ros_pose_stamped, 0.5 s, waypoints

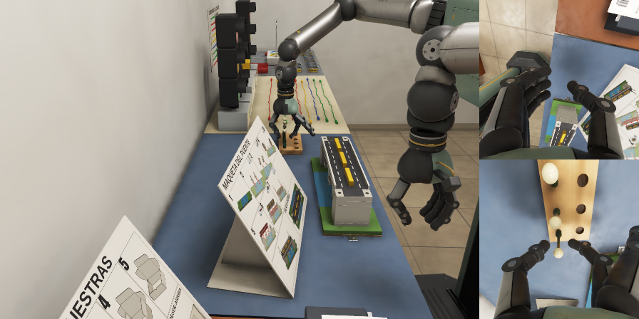R 545 -375 75, 0 0 -100, -99 11 0, 29, tips 0 -24 145, 23 102 129, 0 22 146, -23 103 129. L 391 391 203, -6 0 -100, 100 0 -6, 25, tips 0 22 145, 23 -21 147, 0 -21 147, -23 -21 147. Base. Camera 735 1024 636, -1 -90 -43, -100 3 -3
right_pose: {position: {x: 0.5454, y: -0.3748, z: 0.0752}, orientation: {x: -0.667, y: 0.745, z: 0.001, w: 0.000}}
right_gripper: {position: 0.0291}
right_thumb: {thumb_x: 0.0000, thumb_y: -0.0244, thumb_z: 0.1452}
right_index: {index_x: 0.0230, index_y: 0.1024, index_z: 0.1291}
right_middle: {middle_x: 0.0000, middle_y: 0.0224, middle_z: 0.1463}
right_ring: {ring_x: -0.0230, ring_y: 0.1025, ring_z: 0.1290}
left_pose: {position: {x: 0.3909, y: 0.3909, z: 0.2028}, orientation: {x: -0.708, y: -0.705, z: 0.022, w: 0.022}}
left_gripper: {position: 0.0254}
left_thumb: {thumb_x: 0.0000, thumb_y: 0.0224, thumb_z: 0.1445}
left_index: {index_x: 0.0230, index_y: -0.0211, index_z: 0.1465}
left_middle: {middle_x: 0.0000, middle_y: -0.0207, middle_z: 0.1470}
left_ring: {ring_x: -0.0230, ring_y: -0.0208, ring_z: 0.1468}
base: {forward: 0.0000, left: 0.0000, turn_left: 0.000}

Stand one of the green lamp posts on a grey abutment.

right_pose: {position: {x: 0.5449, y: -0.3736, z: 0.0663}, orientation: {x: -0.667, y: 0.745, z: 0.000, w: 0.000}}
right_thumb: {thumb_x: 0.0000, thumb_y: -0.0243, thumb_z: 0.1453}
right_index: {index_x: 0.0230, index_y: 0.1029, index_z: 0.1285}
right_middle: {middle_x: 0.0000, middle_y: 0.0227, middle_z: 0.1464}
right_ring: {ring_x: -0.0230, ring_y: 0.1023, ring_z: 0.1288}
left_pose: {position: {x: 0.3909, y: 0.3910, z: 0.2028}, orientation: {x: -0.708, y: -0.705, z: 0.022, w: 0.021}}
left_gripper: {position: 0.0259}
left_thumb: {thumb_x: 0.0000, thumb_y: 0.0231, thumb_z: 0.1446}
left_index: {index_x: 0.0230, index_y: -0.0211, index_z: 0.1471}
left_middle: {middle_x: 0.0000, middle_y: -0.0212, middle_z: 0.1471}
left_ring: {ring_x: -0.0230, ring_y: -0.0212, ring_z: 0.1469}
base: {forward: -0.0001, left: 0.0001, turn_left: 0.001}
